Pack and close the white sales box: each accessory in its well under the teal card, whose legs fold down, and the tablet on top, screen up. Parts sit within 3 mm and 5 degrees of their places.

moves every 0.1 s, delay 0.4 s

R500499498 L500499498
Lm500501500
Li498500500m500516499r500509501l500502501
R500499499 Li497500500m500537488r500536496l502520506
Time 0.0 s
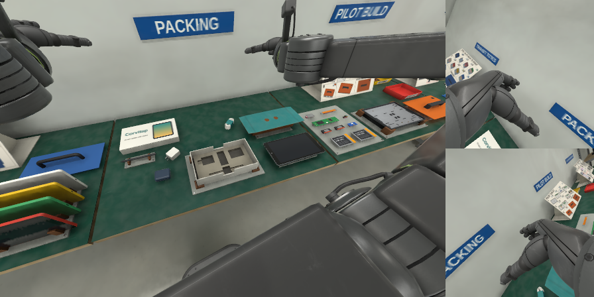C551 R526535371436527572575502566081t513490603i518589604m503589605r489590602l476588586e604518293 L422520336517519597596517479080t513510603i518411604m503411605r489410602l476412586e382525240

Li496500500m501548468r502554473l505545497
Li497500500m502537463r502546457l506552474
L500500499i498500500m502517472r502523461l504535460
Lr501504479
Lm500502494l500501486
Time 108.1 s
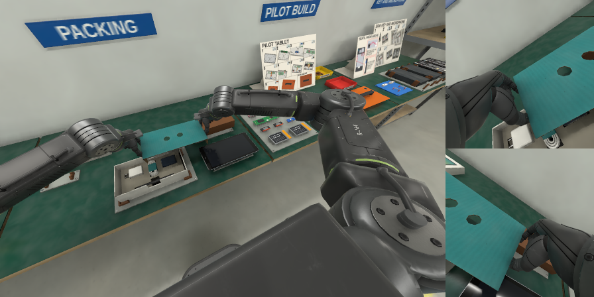C551 R479604359483598493458500591026t511513605i512566605m506537557r492534551l482533546e571559328 L424604334517598509544501410029t510490604i511432605m506464562r492466555l482467549e382564247

R476505469t502498500m500500502r500500501e470486506 L479505470e495499465
R484510478e476492503 L486510479
R490512486t502498500l500499501e486497502 L493511488
L498508494
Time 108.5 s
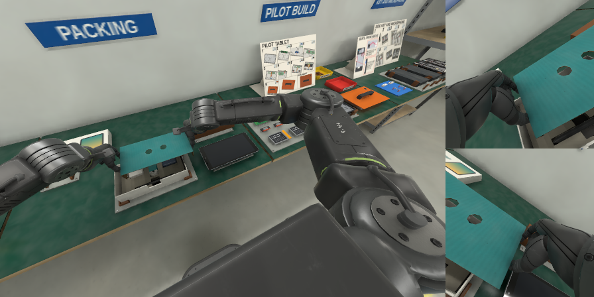C551 R467605344483598492458500591028t511512605i511568605m506537559r492534553l482534548e561559331 L412604318517598509544500410030t510490604i511432605m506464562r492466555l482467549e375562228

Rr500500501 L501504497500500500500
Ri502501500 L502500499
hold
hold
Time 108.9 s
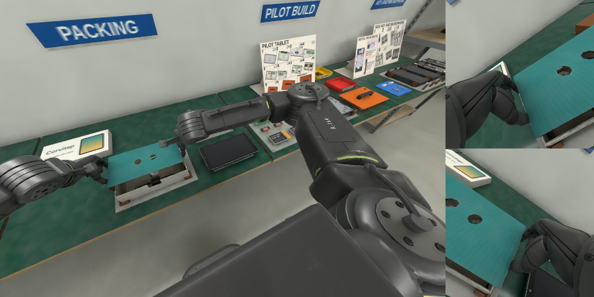C550 R461607336483598492458500591029t511511604i511568605m506537561r492534554l482533548e553557332 L406607311517598508544500410030t510490604i511432605m506464562r492466555l482467549e374562218

R500499500501499500500 L504500500
R501500501501498500500 L505501500501499500500
R501501501 L505502500
R501504500 L504504500
R500507499 L503507500
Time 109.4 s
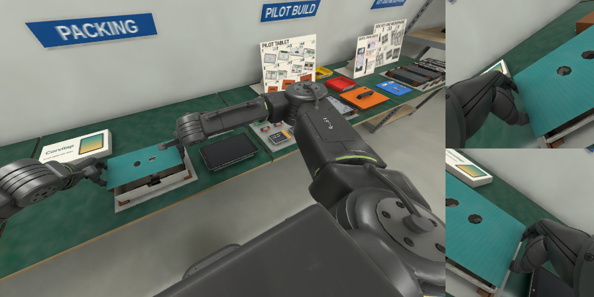C551 R460608336483598492457500591030t511511604i511569605m506537561r492534554l482533549e552556332 L406608310517598508544500410030t510490604i511432605m506464562r492466555l482467549e374562217

R500511498 L502511500
R499513498 L502513500
R499513498 L502513500
R500509499 L503509500
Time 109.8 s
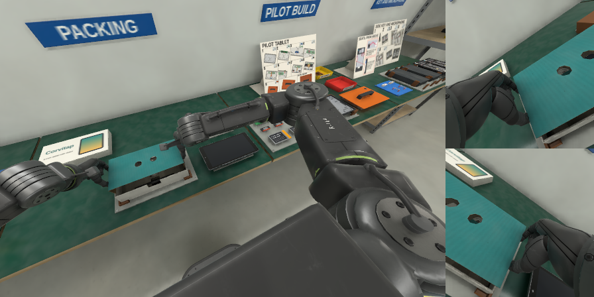C551 R460609336484598492456500590030t511511604i511569605m506537561r492534554l482533549e553556332 L406609310517598509545501411030t510490604i511432605m506464562r492466555l482467549e374563217

L502505500
R503501500 L500501499
R505500502 L497501498
R507499503i501500501 L494500496
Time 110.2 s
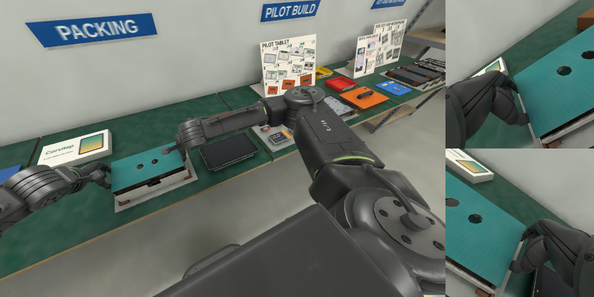C551 R460613336484598492456500590030t511511604i511569605m506537561r492534554l482533549e553559332 L406613310517598509545500411030t510490604i511432605m506464562r492466555l482467549e374564217

R508498504 L493499495
R508494503t500498500i500501500m499500501r500499501l500500501 L493495495i500499500
R507490502i500501500 L495490497t500501500i500498500m500500501r500501501l500500501
R503484500 L499484499
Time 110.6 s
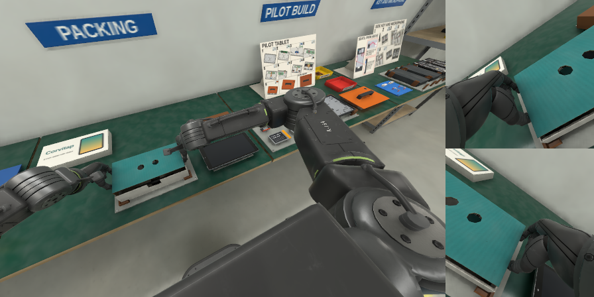C551 R461614337483598492456500590030t512510604i512569605m506537561r492534554l482533549e553560332 L406614310517598509545500411030t512491604i512432605m506464562r492466555l482467549e374564217

R499482498m500500501e497489501 L503481501
R498485498e496491501 L504485501
Re497492501
hold
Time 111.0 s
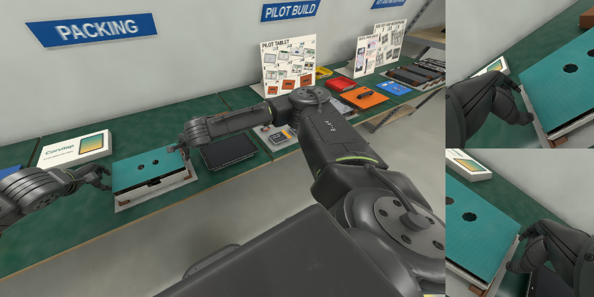C551 R463612338483598492456500590033t512508604i513570605m505537562r492533555l482532550e556559332 L403612308517598509545501411032t513491604i512430605m506464562r492466555l482468549e374563215

hold
hold
hold
hold
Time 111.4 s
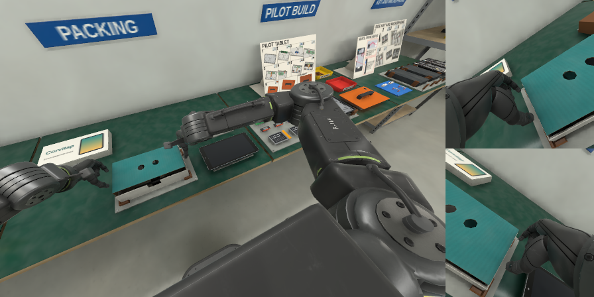C551 R463608337483598492456500590033t512508604i513571605m505537562r492533555l482533550e555556332 L404608309517598509545501411032t513492604i512429605m506464562r492467556l482467550e374562215

hold
R501500500 L502499500
hold
hold
R501499500
R501499500
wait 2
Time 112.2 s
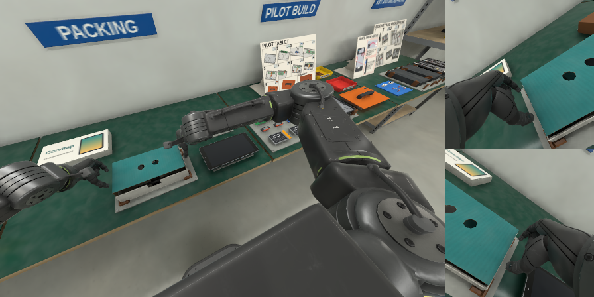C551 R463608337483598492456500590033t512508604i513571605m505537562r492533555l482533550e555555332 L404608309517598509545501411032t513492604i512429605m506464562r492467556l482467550e374562216

R494499495500501501500 L508499503500501500500
R487499492499501501500 L515499507499502500500
R484502490499502501500 L518501509
R486505491 L515504509498502500500
R491508494 L511507505
R496509496 L506510502500501500500
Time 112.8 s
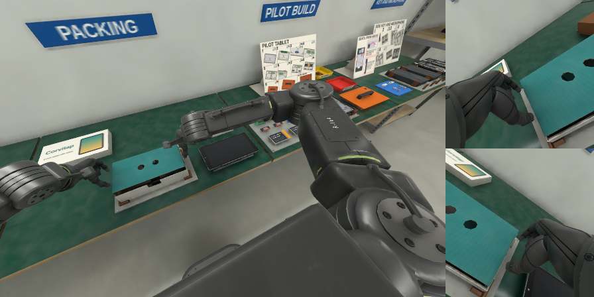C551 R462608337483598492456500590033t512508604i513571605m505537562r492533555l482533550e555555332 L405608310517598509544501410032t513492604i512429605m506464562r492467556l482467550e374562216

R499510498 L503511499
R501511499501500500500 L502512499
R501512499 L501512499501500500500
R501513499 L501513499
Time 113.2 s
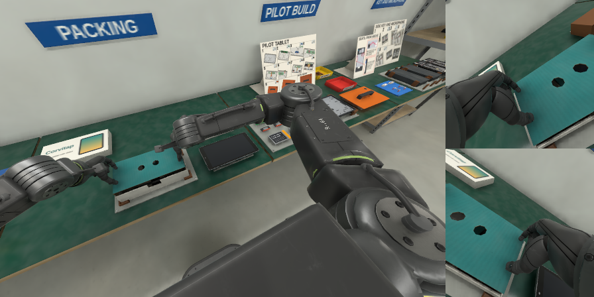C551 R457610335483598492458500591033t512508604i513571605m505537562r492533555l482533550e550557332 L410610312517598507543499409032t513492604i512429605m506464562r492467556l482467550e374564221

R501512500 L501512499e501503501
R501511500 L501511500e500501501
R501509499 L501508500
R501506499 L501506500
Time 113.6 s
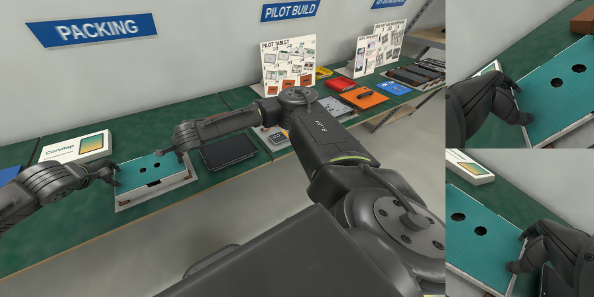C551 R457613335483598492458500591033t512508604i513571605m505537562r492533555l482533550e549559332 L410614312518598508542500409032t513492604i512429605m506464562r492467556l482467550e375566221

hold
hold
hold
R500491500 L501491500
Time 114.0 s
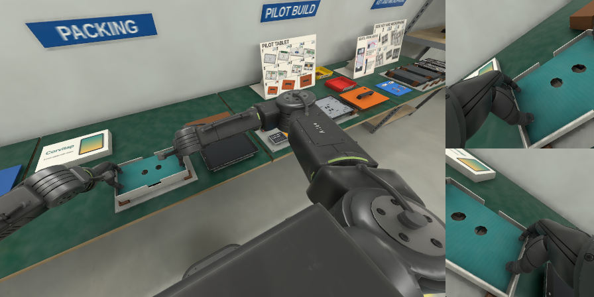C551 R457617335483598492458500591033t512508604i513571605m505537562r492533555l482533550e549562332 L410617312518598508542500409033t513492604i513429605m506464562r492467556l482467550e375567221

R502480501500499500500t500503500i500497500 L504479500500501500500t499496500i500503500
R507474506501494500500t500505500i500495500e512484501 L517471503501504501500t500494500i500505500
R514476510501489500500e522482500 L532469504501509502500i500505500
R519483513502484500500t500504500i500495500e529485498 L545476507501514504500t500495500i500505500
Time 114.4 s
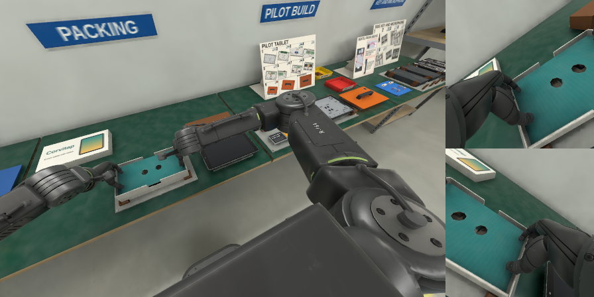C550 R457617335483598492458500591033t513509604i513571605m505537562r492533555l482533550e548562333 L410617313517598508542500409033t513492604i513429605m506464562r492467556l482467550e375567222

R521489515501481500500t500504500i500495500e533486497 L550483509501519505500t500496500i500505500
R520493516501479500500t500504500i500495500 L551489510502522505500i500505500e508502532
R520495515501478500500t500504500i500495500 L550494509502523505500t500497500i500505500e509502532
R519495515502478500500t500504500i500495500 L550494509503523505500t500497500i500505500
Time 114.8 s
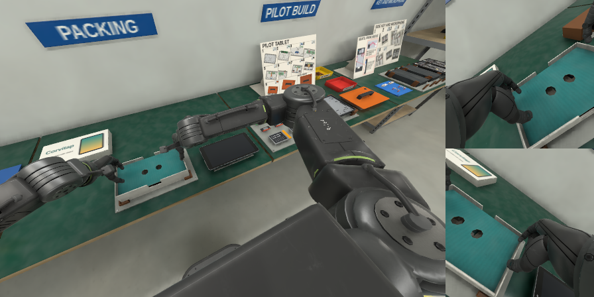C550 R460610337484598492451499587026t513513604i513566605m505537562r492533555l482533550e552558332 L416609313517598508537501407025t513487604i513434605m506464562r492467556l482467550e375565224

R519497514502478500500t500504500i500495500 L551496508502523505500t500497500i500505500
R519498515502478500500t500504500i500495500 L551496508502523506500t500496500i500505500
R519498515502478499500t500504500i500495500 L550497508502523506500t500496500i500505500
R519498515502478499500t500504500i500495500 L550498508502523505500i500505500
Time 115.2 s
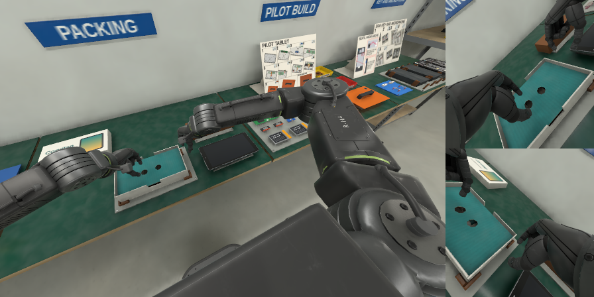C551 R466608341486598489432499574020t513517604i513561605m505537562r492533555l482533550e562553331 L432605316512599506514504401019t513483604i513440605m506464562r492467556l482467550e377565233

R519498515502478499500t500504500i500494500 L550498508502523505500t500496500i501505500e519498535
R518499514501478500500t500504500i501494500 L550499508502524505500t500496500i501506500e521497535
R519499514502478500500t500504500i501494500 L550499509503524505500t500496500i501506500e523496535
R518500514502478500500t500505500i501494500 L550500508503523505500t499496500i500505500
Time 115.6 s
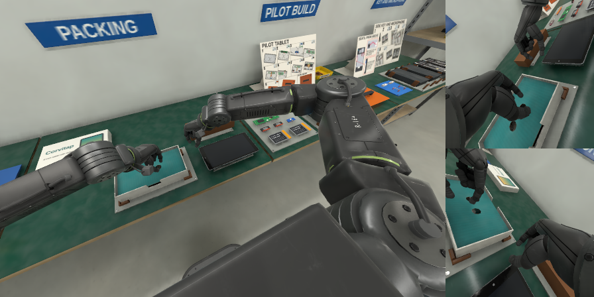C551 R472608346490599488416498555012t513521605i513555606m505537562r492533555l482533550e569551329 L448605319507600506488507401012t513479604i513445605m506464562r492467556l482467550e381565245

R518500514502478500500t499505500i500494500 L550500508503523505500t499496500i500506500
R518500514502478499500t499505500i500494499 L550500508502523505500t500496500i501506499
R518500514502477499500t500505500 L550501508502523505500t500496500
R518500514502477499500t500505500 L550502508502523505500t500496500
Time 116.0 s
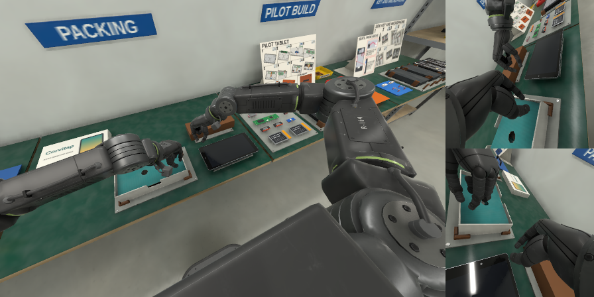C551 R478608351493599488405498532004t513526605i514548606m505537562r492533555l482533550e573551328 L464605322503600507462507408004t513475604i514452606m506464562r492467556l482467550e388565256

R518501514502477500500t500505500 L549503507503523505500t500496500
R518502513502478500500i500501500 L549503507503523505500t500495500e537494528
R518502513502478500500t501505498i501495498m500500499r500501499l501500499 L549504507503523505500t500495500
R518503513502478499500t501505498i501494498m500500497r500500498l501500498 L550505508503523505500i499500500
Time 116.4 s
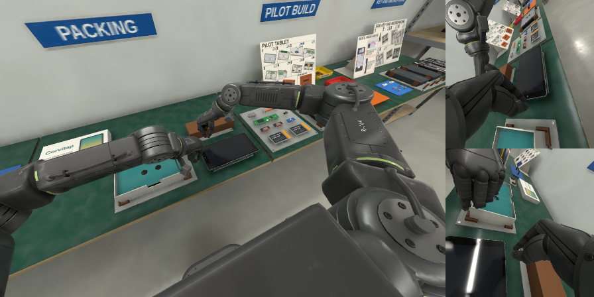C551 R484608356497599488400498508000t512531605i514542605m505537562r492533555l482533550e574554327 L480605325499600508439506421000t513470604i515458605m506464562r492467556l482467550e398564267

R518504513502478499500r500500497 L550508508502522505500t500495498i500504499m500500499r500500499l501500499
R518507513501480499500m500500497l500500498 L548511508502518504500t501495498i501505499m500500498r500500498l501499498
R518510513501482499500m500500497r500500498 L543515506502513503500t501495498i501506498m500500497r500500497l501500498
R515515511501487499500r500501498l500501499 L531520504501508501500m500500497l500500498e531517508
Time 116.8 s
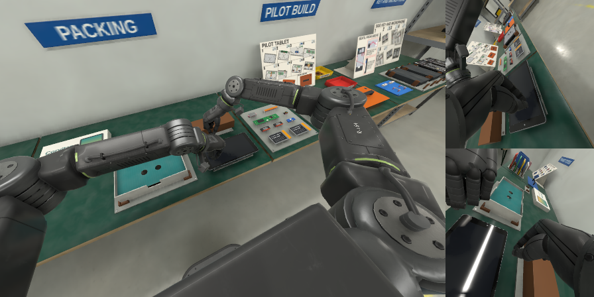C551 R490609361500599490401498483000t512534605i514543605m505537562r492534555l482533550e572557327 L496606328495599512421503439000t512467605i514457605m506464562r492467556l482467550e409562277

R510519507l500501499 L519523502501504500500r500500498l500500498e520523502
R505516503l500501499 L509518500t501495499i500501499r500499499l500499499e510523498
R502509501501499499500 Lm500500501r500499500l500500501
Lr500499501
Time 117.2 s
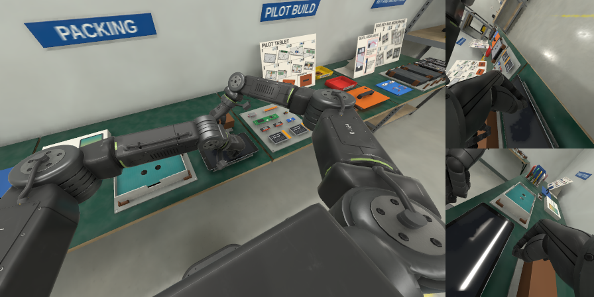C551 R496611365503600491408499462000t512533605i514542605m505537558r492534552l482533547e568559328 L511610331493599515410500456000t512467605i514458605m506464560r492467553l482467548e424562283

Lt501495499i500499500m500500502r500500502l500500502
hold
L499500499m500500502r500500502l500500501
Ll500500501
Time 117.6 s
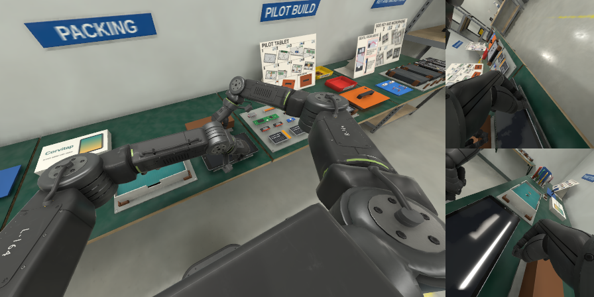C551 R498616367504600492409500458000t512533605i514542605m505537557r492534551l482534546e566562329 L515616331493599515409500458000t512468605i514459605m506464559r492466552l482467547e429569284

Lr500500501
R498498498 L498500498
hold
L498500498
R499499498
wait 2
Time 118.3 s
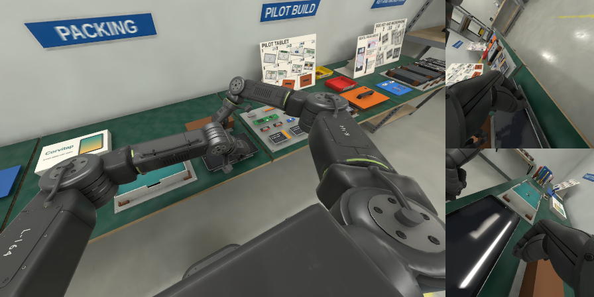C551 R498616367504600492409500458000t512533605i514542605m505537557r492534551l482534546e565561329 L514616331493599515409500458000t512467605i514459605m506464562r492466555l482467550e429569283

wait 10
R499506498 L501506498
R499513497 L502513498501499501500t501495499
R499518497500500501500e495506501 L502517498
R500517497 L500517499
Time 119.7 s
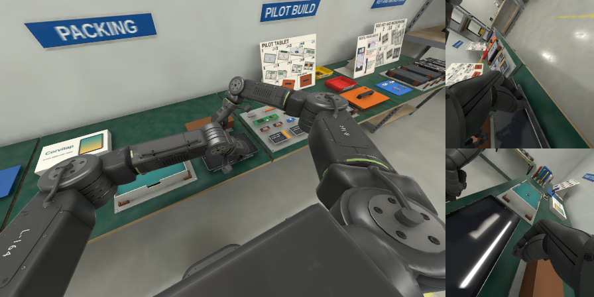C551 R498616367504600492409500458000t512533605i514542605m505537557r492534551l482534546e565561329 L514616331493599515409500458000t512467605i514458605m506464562r492466555l482467550e428569283

R501512496 L499512502
R502506494 L497507504
R503502492 L497502505
R503500491 L496500506t501495499i500502500
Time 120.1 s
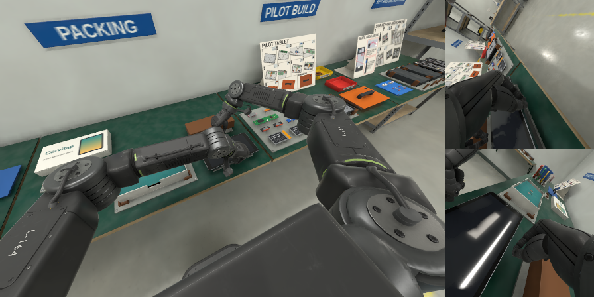C551 R498620367503600492409500457000t512533605i514542605m505537557r492534551l482534546e565563329 L515620331492598516409500457000t512467605i514458605m506464562r492466555l482467550e429571283

R504499490 L496499507
R504499490 L496499507t501494498i501503499
L496499505t500494498i501505498m500500499r500500499l501500499
R502499493 L496499504t498493498m500500498
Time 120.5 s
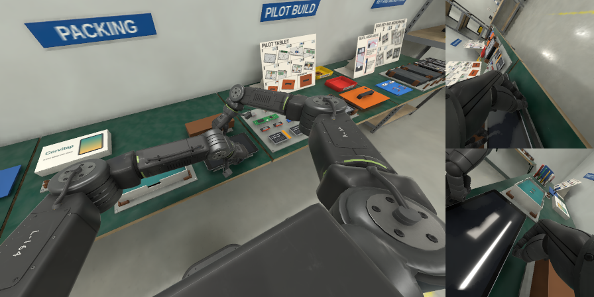C551 R498623365503600492409499458000t512533605i514542605m505537557r492534551l482534546e566564328 L514623333492598516410500457000t512467605i514458605m506464562r492466555l482467550e430573283

R502498494 L496498503i500506498r500500498l500500498
R502497494 L496496503t497493498m500500498r500500498l500500498
R501494495 L496493503m500500498r500500498
R501491495 L496490503t496495498i500505498
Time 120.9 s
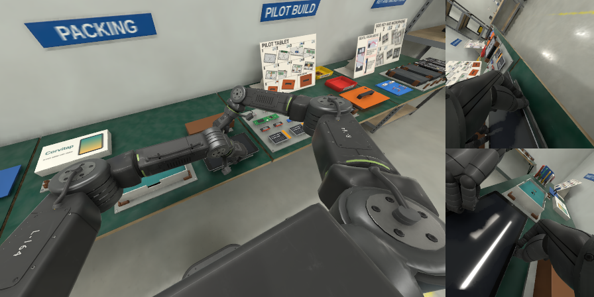C551 R499623363503600493409499458000t512534604i514543605m505537557r492534551l482534546e569563328 L513623334493599515409500458000t516466605i515457605m506464561r492466555l482467549e430573283

R501488495 L496487503
R502487495 L496486503m500500501r500500501l500500501
R502490495 L496488503t497493498i501506498
Lm500499500r500499499l500500499
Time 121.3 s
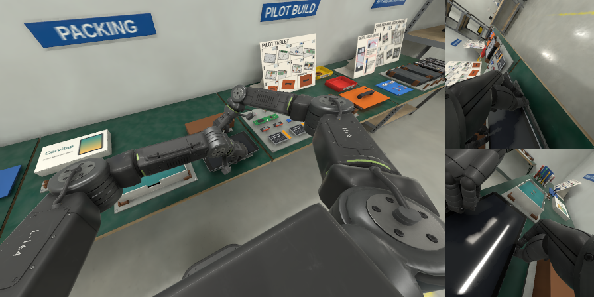C551 R499621363503600493409499458000t511535604i514544606m505537557r492534551l482534546e569563327 L513622334493599515409500458000t516465605i514456606m506464559r492466552l482467547e430572283

R501497495
hold
hold
hold
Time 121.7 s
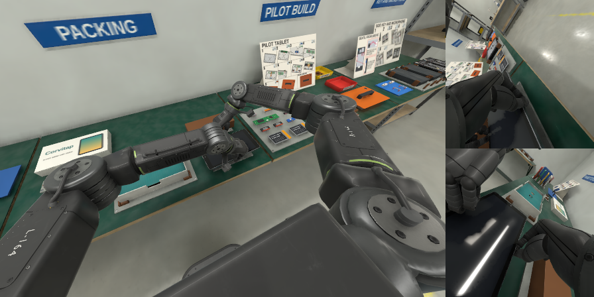C551 R499618363503600493409499458000t511535604i514544606m505537557r492534551l482534546e570562327 L514619334493599515409500458000t516465605i514456606m506464559r492466553l482467548e430571283

R493489492 L488487500
R484479489 L479477497
R470474484 L464472492e466483492
R458475480 L452475488500500500500
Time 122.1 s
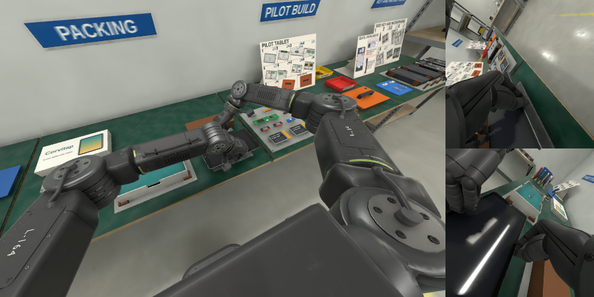C551 R499618363503600492409499458000t511535604i514544606m505537557r492534551l482534546e570561327 L513618334493599515409500458000t517464605i515456606m506463559r492465551l482467546e430570283

R450480477499500500500e471491509 L444480485
R446485475 L440484484499500501500
R444489474 L439487483
R444491474499500500500 L438490483
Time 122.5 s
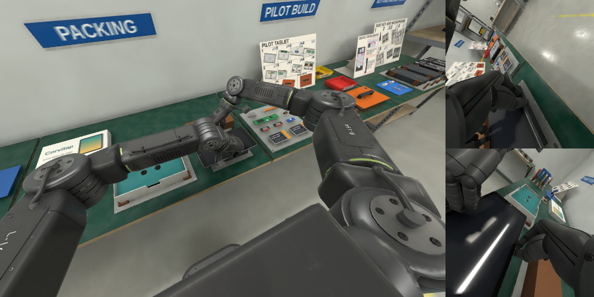C551 R493612361503600493409499458000t511535604i514544606m505537557r492534551l482534546e568560328 L507612332493598516409500458000t517464605i515456606m506463559r492465551l482467546e424568282

R444493473 L438492482500500501500
R443494473498501500500e456498503 L437493482500501501500e457494462
R443495473e454497501 L437494482e459493459
R443496473e452498498 L438495482e461492457
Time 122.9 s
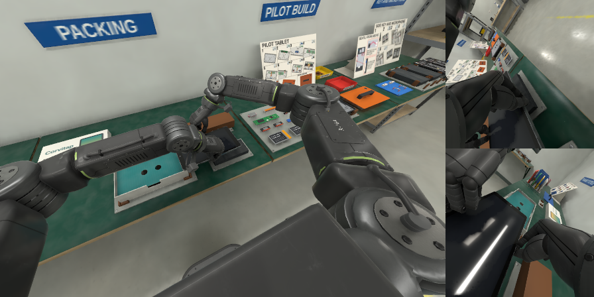C551 R476607355503600492409499458000t511535604i514544606m505537557r492534551l482534546e559557331 L490607326493599515409500458000t517464605i515456606m506463559r492465551l482467546e409564275

R443498473e451500495 L438497482499500501500
R444499473e448500493 L439498483
R446500474499500501500 L441499484
R449502475 L444500485500500501500
